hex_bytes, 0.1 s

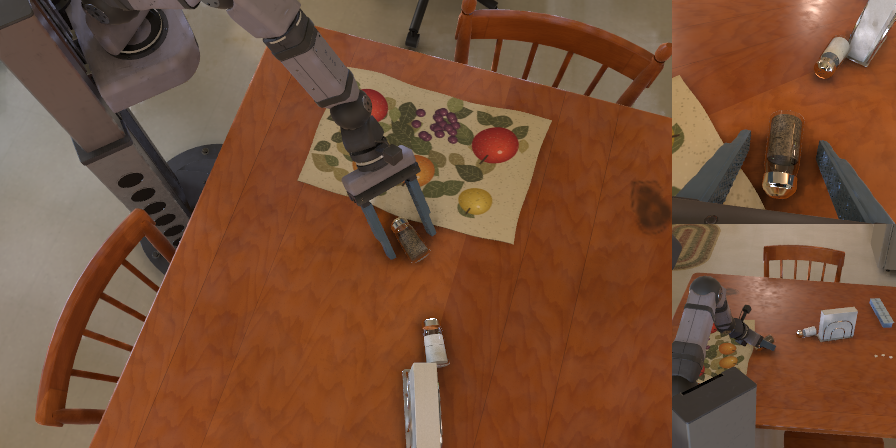R 81 1146 381, 38 67 -64, -86 0 -51, 77. Camera 1166, -5 94 34, 100 5 0

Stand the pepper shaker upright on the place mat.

800800800800800800B6F
